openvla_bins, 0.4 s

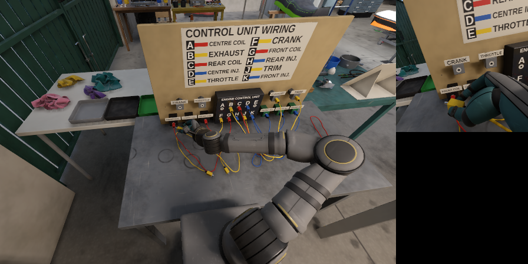R -74 -12 701, -78 20 59, 30 -72 63, 2, tips 16 28 104, 14 49 105, 5 38 53. Base. Head -8 49. Camera 707, 0 -66 -75

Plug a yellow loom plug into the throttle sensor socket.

156 107 141 129 177 184 0 127 128 129 128 128 128 128 128 128 128 128 128 128 128
